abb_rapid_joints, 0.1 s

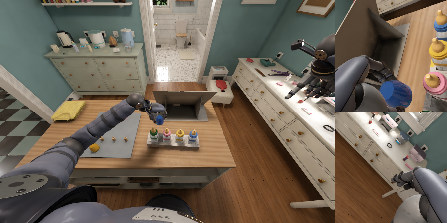R joints 103 56 -92 83 59 -100 85, 604 -453 405, 0 -1 -100, 43 -90 0, 96, tips 15 -12 123, 21 106 124, 4 106 125, -13 107 122, -28 104 102. L joints 34 39 -38 110 50 -73 5, 522 148 182, 0 1 -100, -77 64 0, 40, tips 15 -18 124, 24 -73 125, 6 -72 125, -10 -42 56, -22 -42 51. Torso joints 844. Base. Camera 128 16 705, 66 14 -74, 20 -98 0
T_ROB_R: MoveAbsJ [103.5,55.7,-91.6,82.7,58.6,-99.9,85.2], vmax, fine, tool0;
T_ROB_R: g_MoveTo 96.0;
T_ROB_R: Set_thumb [15.0,-12.0,123.1];
T_ROB_R: Set_index [21.1,105.7,124.2];
T_ROB_R: Set_middle [4.0,106.2,125.3];
T_ROB_R: Set_ring [-12.5,106.7,121.6];
T_ROB_R: Set_little [-28.2,104.4,102.2];
T_ROB_L: MoveAbsJ [34.1,39.3,-38.3,110.4,50.0,-72.6,5.2], vmax, fine, tool0;
T_ROB_L: g_MoveTo 39.7;
T_ROB_L: Set_thumb [15.3,-17.6,124.4];
T_ROB_L: Set_index [24.3,-73.0,125.3];
T_ROB_L: Set_middle [6.4,-71.6,124.7];
T_ROB_L: Set_ring [-10.0,-42.0,56.3];
T_ROB_L: Set_little [-21.8,-41.7,51.4];
Set_torso [844.5];
Set_base [0.0,0.0,0.0];

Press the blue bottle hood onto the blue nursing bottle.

T_ROB_R: Set_thumb [14.9,-11.9,123.1];
T_ROB_L: MoveAbsJ [38.4,30.9,-42.4,112.0,42.7,-79.3,14.3], vmax, fine, tool0;
T_ROB_L: g_MoveTo 24.7;
T_ROB_L: Set_thumb [16.8,-36.2,120.8];
T_ROB_L: Set_index [23.0,-63.6,123.4];
T_ROB_L: Set_middle [6.2,-63.2,122.2];
T_ROB_L: Set_ring [-10.0,-42.6,55.7];
T_ROB_L: Set_little [-21.3,-41.3,51.7];
Set_base [0.0,0.2,0.0];
